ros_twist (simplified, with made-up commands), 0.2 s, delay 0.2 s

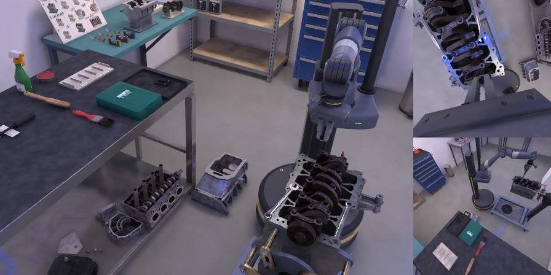R 651 -149 1122, 0 0 -100, -46 -89 0, 13. Base. Camera 1714 -376 1864, -80 -10 -60, -14 99 2

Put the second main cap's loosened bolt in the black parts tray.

twist: {linear: {x: -0.022, y: -0.180, z: 0.034}, angular: {x: -0.04, y: -0.13, z: -0.29}}
gripper: {position: 0.000}
cmd_vel: {linear: {x: 0.000, y: 0.000}, angular: {z: 0.00}}
